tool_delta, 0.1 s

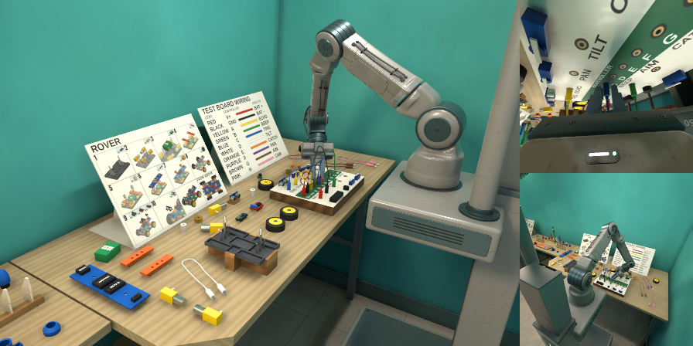R 215 549 1319, -1 78 -63, 100 -1 -3, 18. Base. Camera 609, 1 38 93, 100 -2 0

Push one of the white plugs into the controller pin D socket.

R497500473499500499503 B500500500
